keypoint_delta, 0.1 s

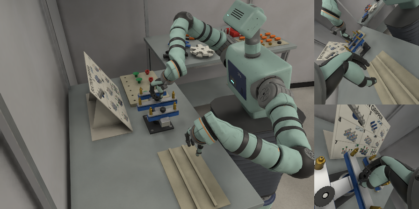R -20 620 916, -1 100 0, -75 -1 66, 21, tips 13 22 105, 18 56 105, 3 55 105. L 111 611 585, -1 100 0, 31 0 -95, 36, tips 13 -15 104, 18 -64 105, 3 -63 105. Base. Camera 750, -2 58 81, 100 3 0

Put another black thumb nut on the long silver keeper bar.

R499500499505501498498501503t500500499i500502500m501501500 L500500500501500496498500504t500500500 B500500500
